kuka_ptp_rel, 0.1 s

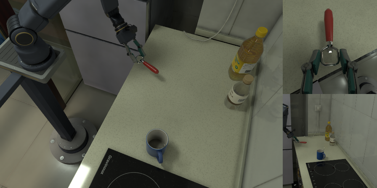R joints -46 53 21 116 91 -62 164, 424 253 872, 66 -30 -69, -42 -91 0, 40. Camera 691 -399 1656, -19 50 -84, 93 37 1

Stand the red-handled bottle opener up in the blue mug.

PTP_REL {A1 1.82, A2 -2.08, A3 0.45, A4 1.03, A5 0.82, A6 1.38, A7 -5.99}
GRIP(30.6)
